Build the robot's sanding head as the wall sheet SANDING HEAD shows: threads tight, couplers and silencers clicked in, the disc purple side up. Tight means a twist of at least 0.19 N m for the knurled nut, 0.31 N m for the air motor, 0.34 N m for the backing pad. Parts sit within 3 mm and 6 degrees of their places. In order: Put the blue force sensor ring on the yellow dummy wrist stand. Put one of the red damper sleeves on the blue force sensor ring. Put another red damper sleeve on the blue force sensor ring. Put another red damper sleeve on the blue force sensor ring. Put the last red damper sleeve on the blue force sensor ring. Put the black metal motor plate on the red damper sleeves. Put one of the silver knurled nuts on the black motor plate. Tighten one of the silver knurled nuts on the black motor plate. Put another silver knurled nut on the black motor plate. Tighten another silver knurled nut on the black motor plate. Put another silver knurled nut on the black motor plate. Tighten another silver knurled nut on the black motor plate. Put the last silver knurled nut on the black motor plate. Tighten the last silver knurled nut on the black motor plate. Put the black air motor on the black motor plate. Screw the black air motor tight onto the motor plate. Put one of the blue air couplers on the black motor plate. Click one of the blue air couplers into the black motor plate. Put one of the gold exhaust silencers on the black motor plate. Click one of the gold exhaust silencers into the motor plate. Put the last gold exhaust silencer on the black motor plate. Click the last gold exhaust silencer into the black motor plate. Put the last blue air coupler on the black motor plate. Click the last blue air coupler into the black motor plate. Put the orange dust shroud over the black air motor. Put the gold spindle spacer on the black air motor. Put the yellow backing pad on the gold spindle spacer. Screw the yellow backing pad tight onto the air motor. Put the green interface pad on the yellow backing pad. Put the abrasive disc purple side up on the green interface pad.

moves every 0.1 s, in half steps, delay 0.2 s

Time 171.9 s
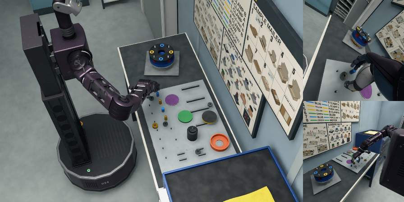C552 R476877558500600500533500594040t513513604i520566605m505565605r492534556l482533550e449803481

R500526506
R500530506
R500528506
R500526504
R498520504
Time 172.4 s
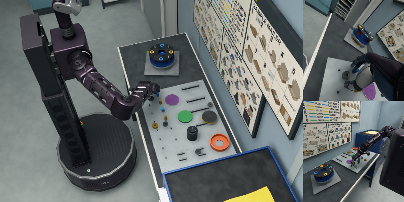C552 R476882559499600500533500594040t513513604i520566605m505565605r492534556l482533550e451805482

R498514502
R498508502
hold
hold
hold
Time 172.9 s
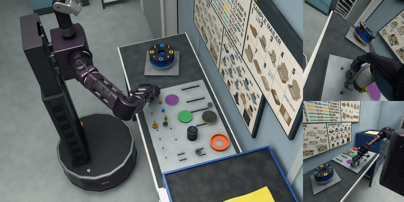C552 R476887560499600500533500594040t513513604i520566605m505565605r492534556l482533550e453807484

Rt500505500i500495500m500495500
R500500502
Rt500505500i500495500m500495500
Rt500504500i500495500m500495500
Rt500504500i500495500m500495500
Rt500504500i500495500m500495500
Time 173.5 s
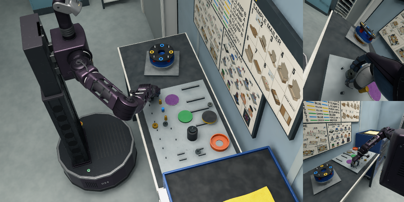C552 R477887560500600500533500594030t513518605i520561605m505560605r492534556l482533550e453807484

Rt500504500i500495500m500495500
Rt500505500i500495500m500495500
Rt499500500i499500500m500497500
Rt500505499i499498499m500499499r500500499
Rt501509497i499496498m500498498r500500497l500500498
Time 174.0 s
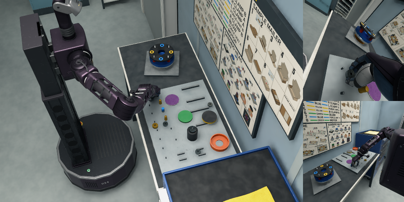C552 R477887560500600500533500594020t513521605i520555606m505553606r492534556l482533550e453807484

Rt501509498i500496499
Rt501509498i500495499m500496499
Rt500508498r500500498l501500498
Rr500500498
Rr500500498l500500498
hold
